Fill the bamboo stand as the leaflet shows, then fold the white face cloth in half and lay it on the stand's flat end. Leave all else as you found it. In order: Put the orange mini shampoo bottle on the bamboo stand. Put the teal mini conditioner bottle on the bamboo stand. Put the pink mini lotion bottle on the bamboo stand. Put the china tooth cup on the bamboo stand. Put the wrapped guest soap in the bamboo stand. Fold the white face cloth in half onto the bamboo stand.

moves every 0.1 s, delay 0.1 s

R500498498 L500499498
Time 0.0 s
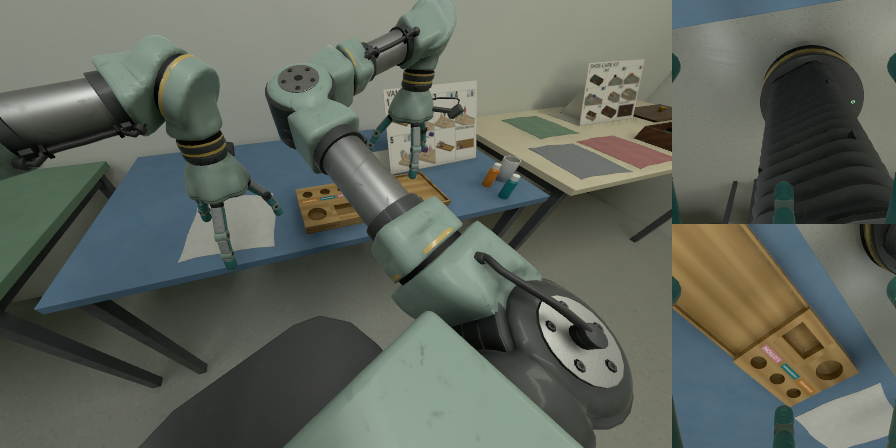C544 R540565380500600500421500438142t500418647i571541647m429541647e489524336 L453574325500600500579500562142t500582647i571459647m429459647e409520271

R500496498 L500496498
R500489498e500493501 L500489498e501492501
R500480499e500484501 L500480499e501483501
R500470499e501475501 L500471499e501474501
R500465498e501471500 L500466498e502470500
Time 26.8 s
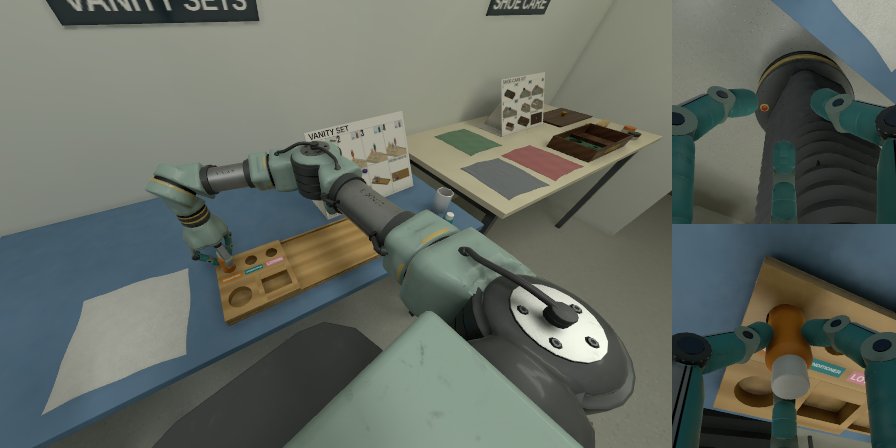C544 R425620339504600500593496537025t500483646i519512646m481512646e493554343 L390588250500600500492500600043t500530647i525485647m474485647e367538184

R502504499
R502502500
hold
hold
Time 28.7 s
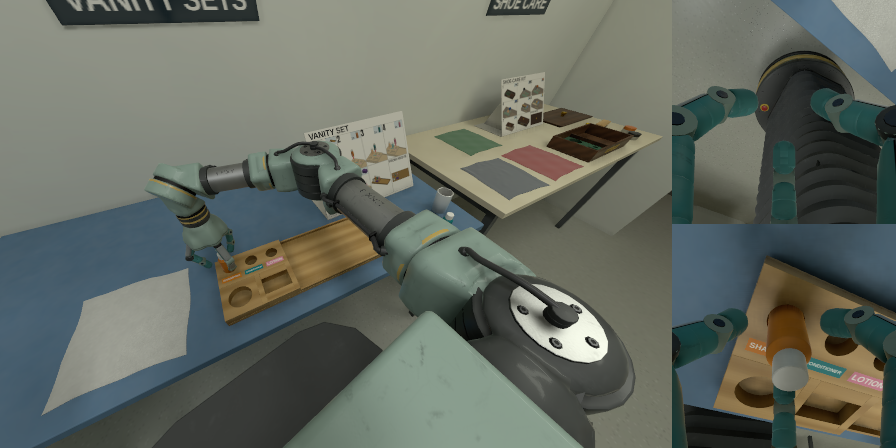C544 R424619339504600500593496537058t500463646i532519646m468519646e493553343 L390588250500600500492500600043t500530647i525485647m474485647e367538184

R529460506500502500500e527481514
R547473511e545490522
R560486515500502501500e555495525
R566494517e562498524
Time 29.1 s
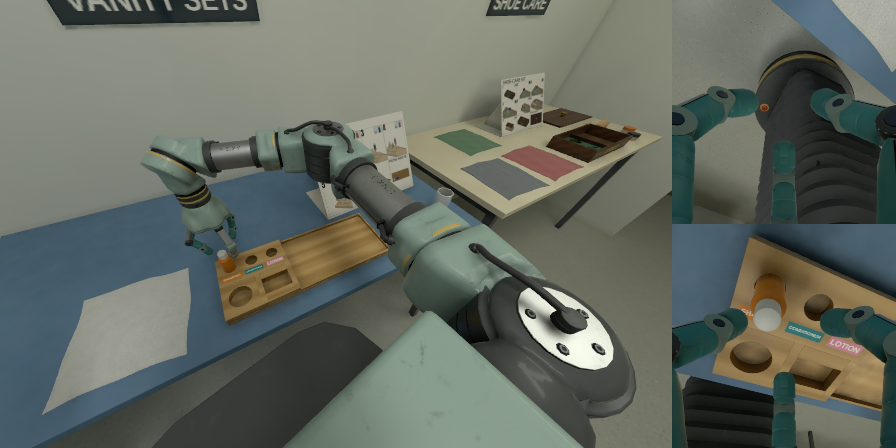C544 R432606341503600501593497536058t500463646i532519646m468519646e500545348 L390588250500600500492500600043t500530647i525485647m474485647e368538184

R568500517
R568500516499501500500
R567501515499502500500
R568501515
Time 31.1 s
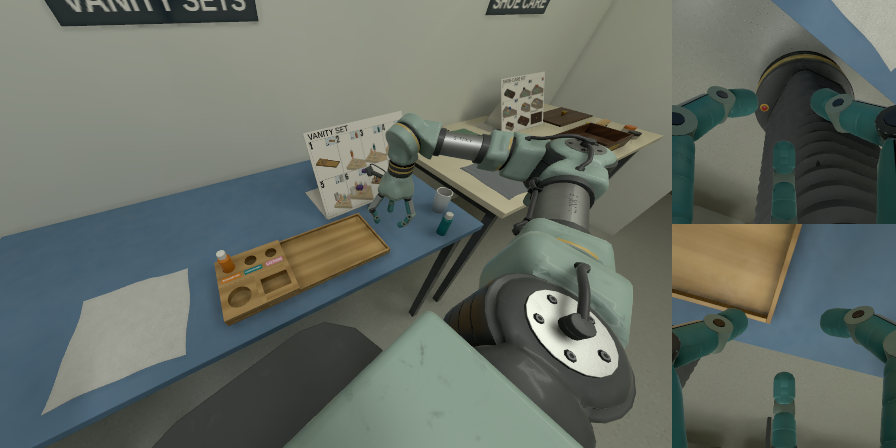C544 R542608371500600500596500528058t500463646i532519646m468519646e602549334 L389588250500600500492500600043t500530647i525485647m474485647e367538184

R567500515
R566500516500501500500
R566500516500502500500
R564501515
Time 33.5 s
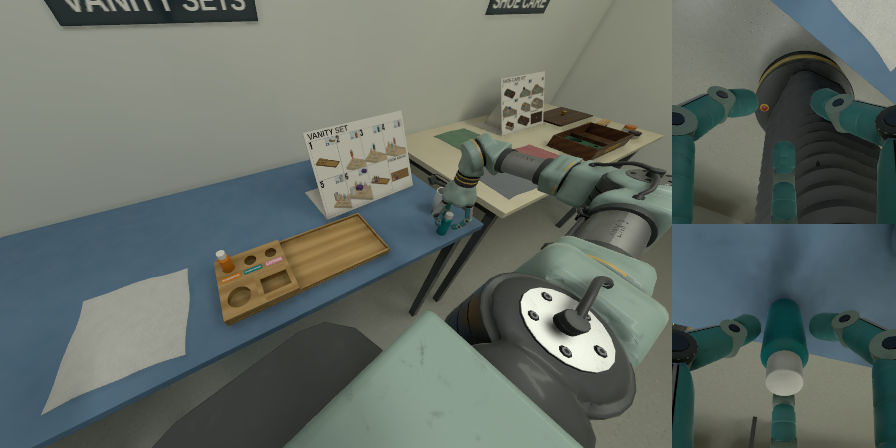C544 R590623383500600500597500524038t500473647i525514647m477513647e616552318 L389588250500600500492500600043t500530647i525485647m474485647e366538184

Rt500505500i496498500m505497500
Rt500505500i496497500m505497500
Rt500500499i498499500m501499500
Rt500509496i490494495m511494494
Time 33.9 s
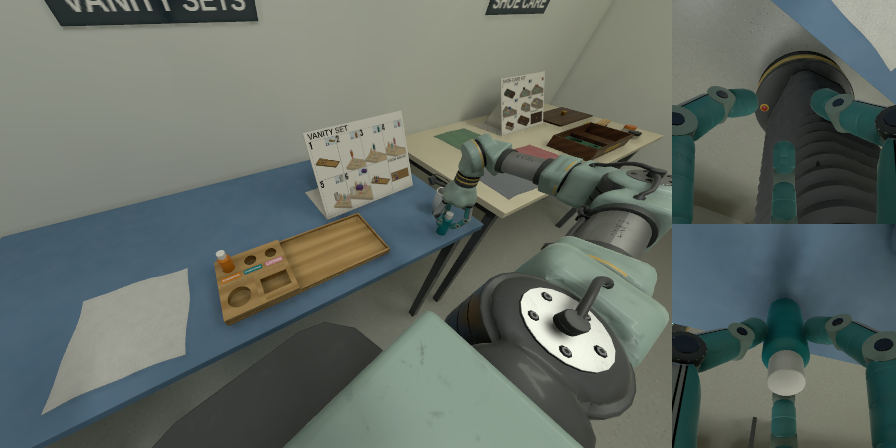C544 R590623383500600500597500524029t500478647i521512647m481511648e616552318 L389588250500600500492500600043t500530647i525485647m474485647e366538184

Rt500517492i480489489m521488488
Rt500523488i473485483m528484481
Rt500520491i477487487m523486486
Rt500515493i482489490m519488489
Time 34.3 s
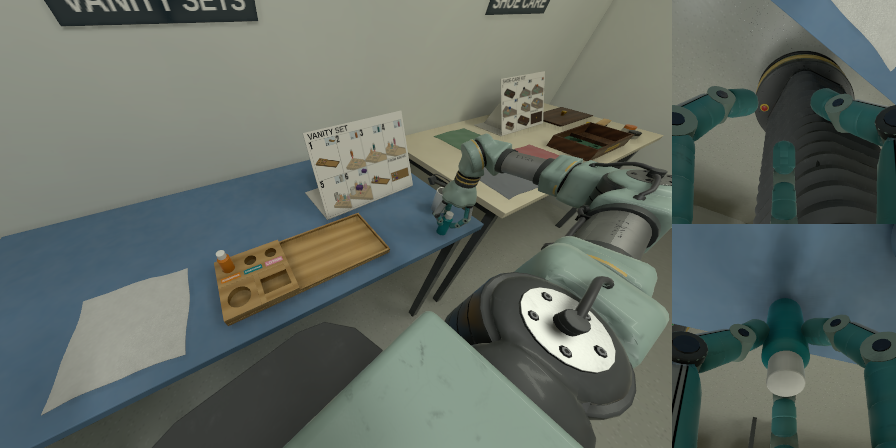C544 R590623383500600500597500524025t500480646i519512646m483510646e616552318 L389588250500600500492500600043t500530647i525485647m474485647e366538184

hold
R498497498
hold
R498497498
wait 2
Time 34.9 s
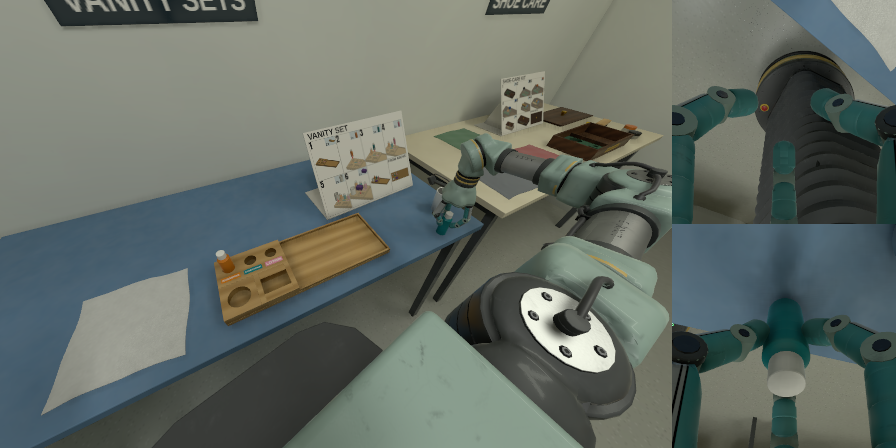C544 R589623382500600500597500524026t500480646i519512646m483511647e616552318 L389588250500600500492500600043t500530647i525485647m474485647e366538184

hold
R500492499500501500500
R497485498500502500500
R486476496500503500500
R472472492500505500500
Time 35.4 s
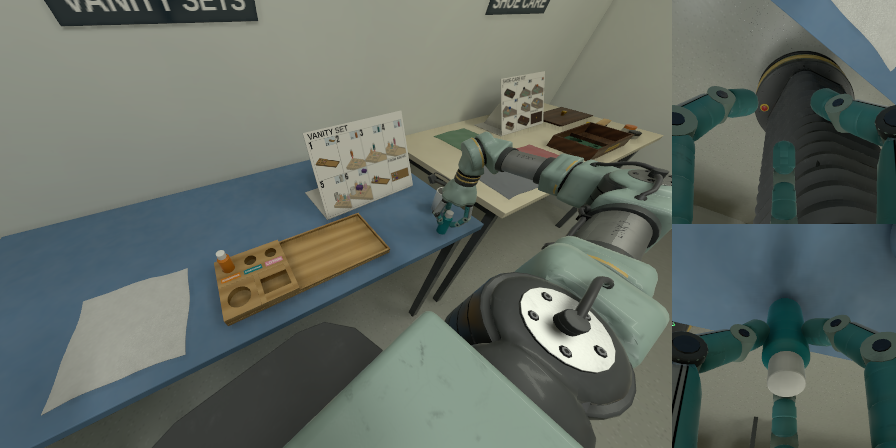C544 R589622382500600500597500523026t500480646i519512646m483511647e616552318 L389588250500600500492500600043t500530647i525485647m474485647e366538184

R455476489500506500500
R442484486500506500500
R435491485500506500500
R432494484500506500500
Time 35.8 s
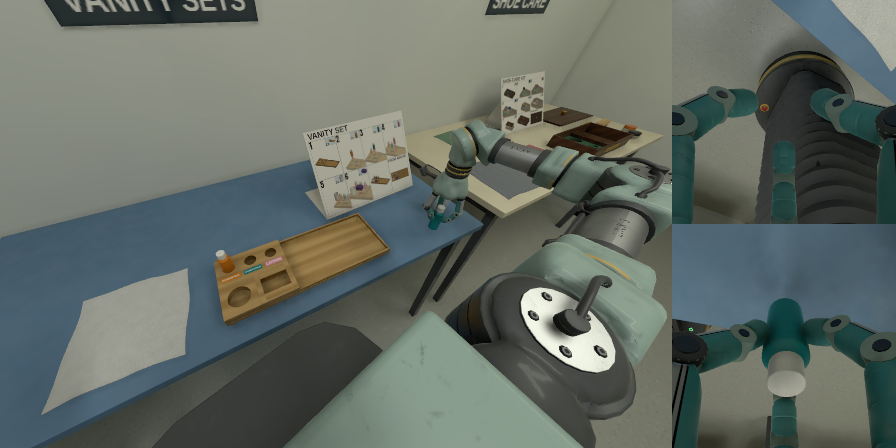C544 R577614380500600500598500517026t500480646i519512646m483511647e615551320 L389588250500600500492500600043t500530647i525485647m474485647e366538184

R432494483500507500500
R432494483500507500500m518487489
R432494483500507501500e468494533
R432494483500507501500e464492534 Le500498500
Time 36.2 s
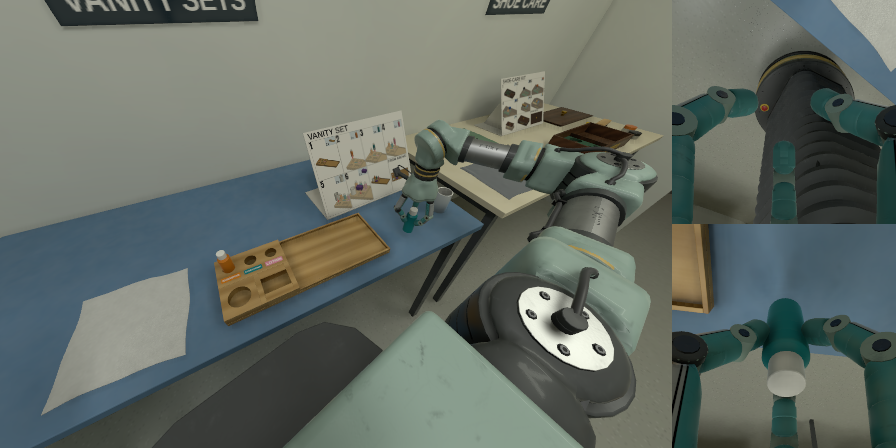C544 R554613374501600500599499510026t500480646i519512646m483510647e608550329 L389588250500600500492500600043t500530647i525485647m474485647e366538184

R431494483500507501500
R432494483500507500500
R432494483500506500500
R432494484500506500500
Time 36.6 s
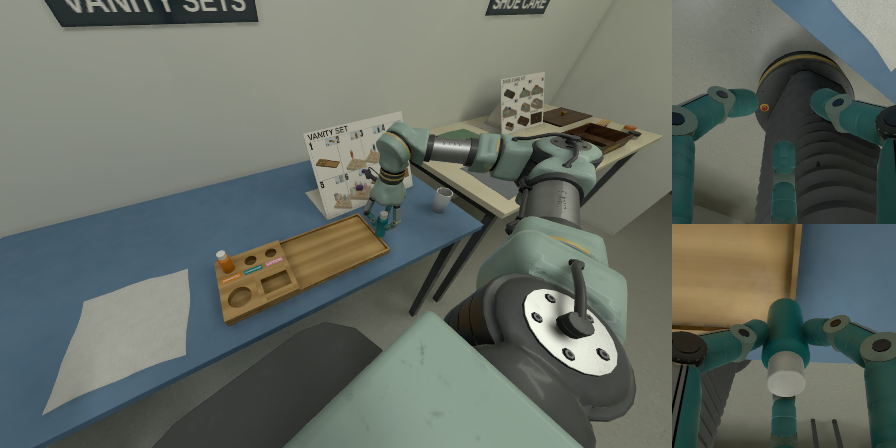C544 R531612369501600500600499502026t500480646i519512646m482510647e595548340 L389588250500600500492500600043t500530647i525485647m474485647e367537184

R432494483500506501500
R432494483500507501500e440496528
R432494483500507501500e437496525
R432494484500507501500e436496521
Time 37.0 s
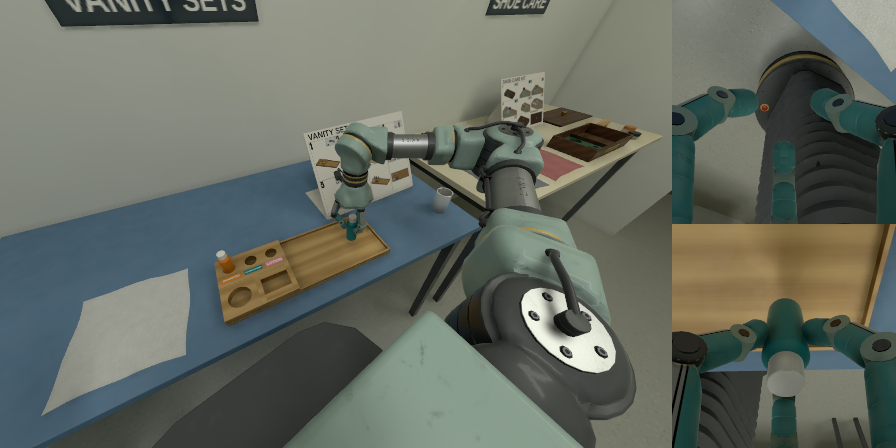C544 R509610363501600500600499495026t500480646i519512646m482510647e577547350 L389588250500600500492500600043t500530647i525485647m474485647e367537184

R432494484500506501500
R432495484500506500500
R432494483500506500500
R432494483500507500500
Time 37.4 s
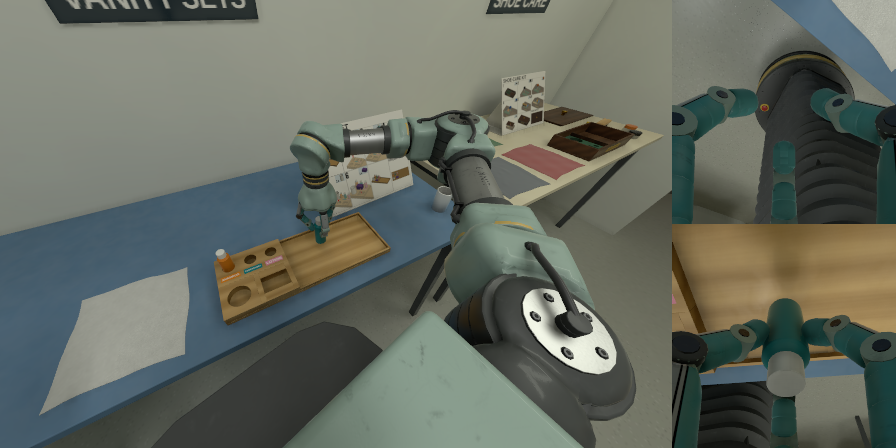C544 R486607358500600500599500487026t500480646i519512646m482510647e556544356 L390587250500600500492500600043t500530647i525485647m474485647e367537184

R433494483500507501500
R433494484500507501500
R433494484500506501500
R434496484501506501500
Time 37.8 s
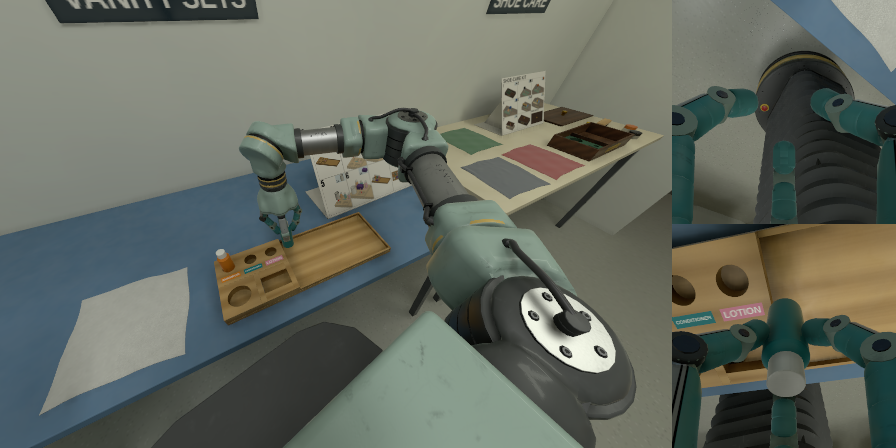C544 R463606353501600500598499479026t500480646i519512646m482510647e533544357 L390587250500600500492500600043t500530647i525485647m474485647e367537184

R440503485501506501500
R450511487501506501500
R468517492500505501500
R485518496500504500500t500517492i480487488m521485487
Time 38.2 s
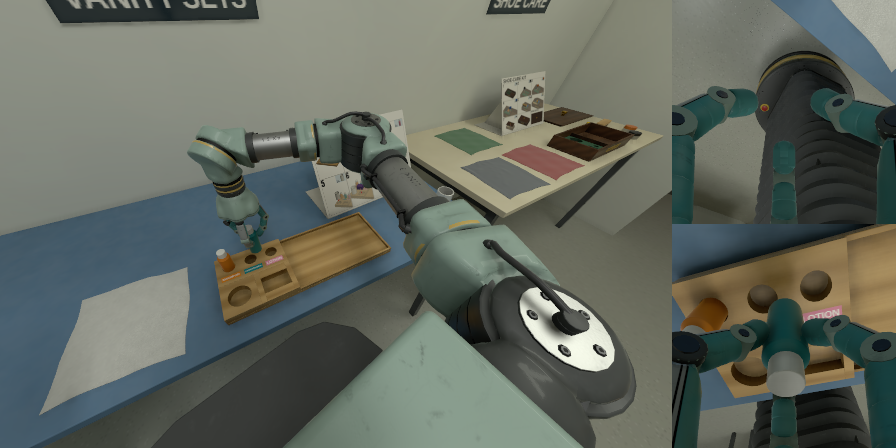C544 R442607348500600500596500472026t500480646i519512646m482510647e513545353 L390587250500600500492500600043t500530647i525485647m474485647e368537184

R496512499t500515493i483488490m518487489
hold
hold
hold
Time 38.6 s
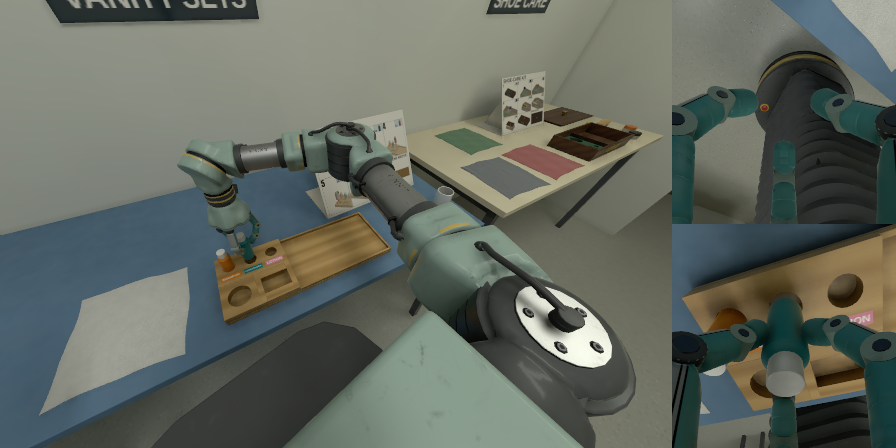C544 R438612346501600500595499469026t500480646i519511646m482510647e508548351 L390587249500600500492500600043t500530647i525485647m474485647e367537184

R502499500500500501500
R502499500
hold
hold
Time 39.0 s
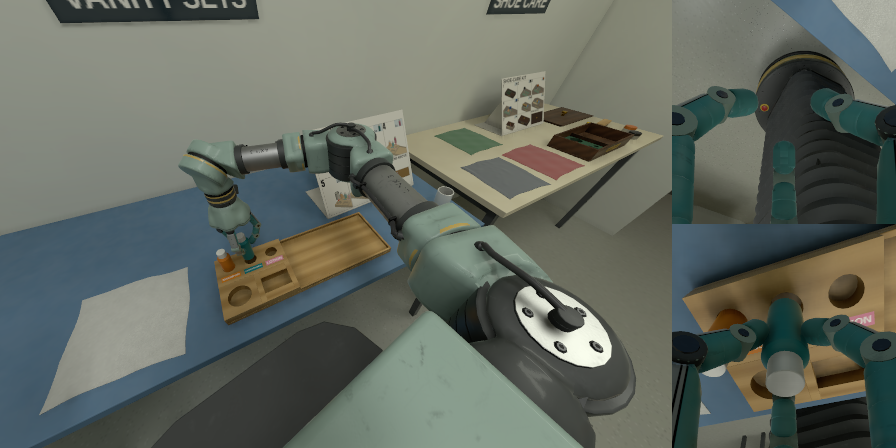C544 R438612347500600500595500469026t500480646i519511646m482510647e508548351 L390587249500600500492500600043t500530647i525485647m474485647e367537184

hold
hold
R503499500
hold
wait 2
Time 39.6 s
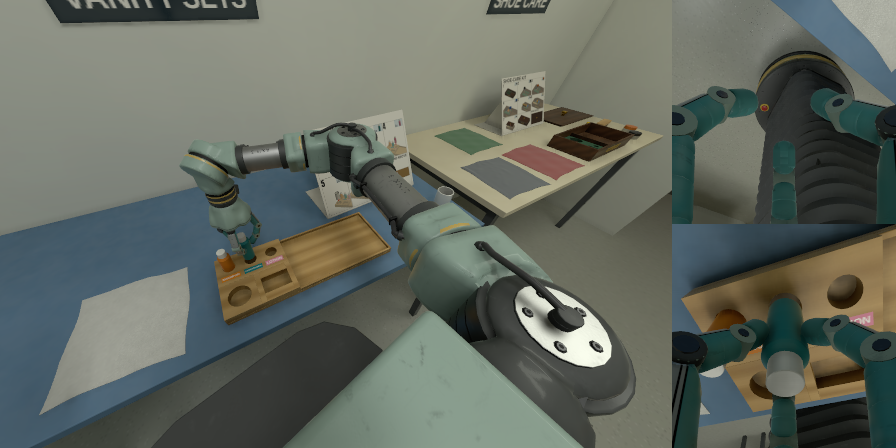C544 R438612347500600500595500469026t500480646i519511646m482510647e509548351 L390587249500600500492500600043t500530647i525485647m474485647e367537184

hold
R502500500
R502502499
R502504499
R502505499
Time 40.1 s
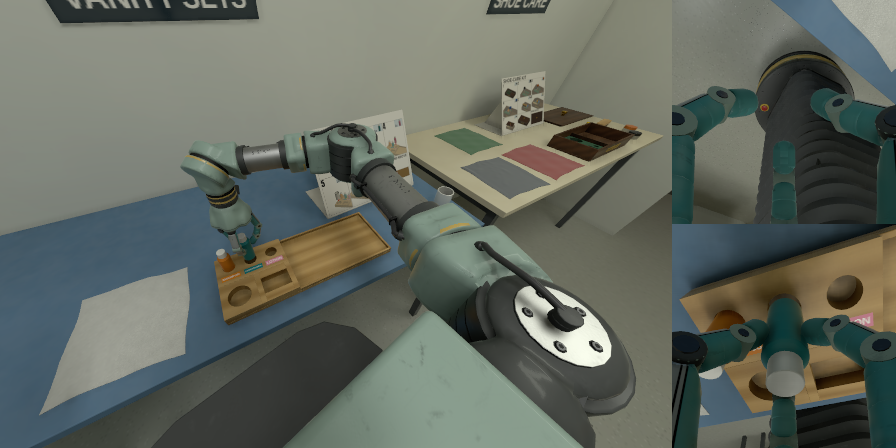C544 R438613347500600500595500469026t500480646i519511646m482510647e509549351 L390587249500600500492500600043t500530647i525485647m474485647e367537184

R502506499
R502506499
R501506499
R501506500
